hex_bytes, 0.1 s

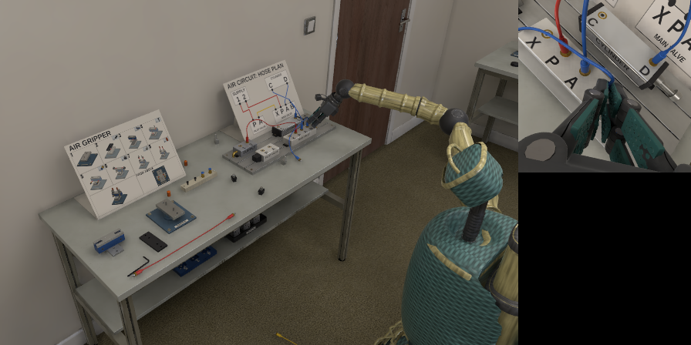R 260 1127 2042, -57 81 15, 26 0 97, 5. Base. Camera 2029, 0 57 82, 100 0 0

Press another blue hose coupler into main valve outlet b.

800800800800800800CBD800800800
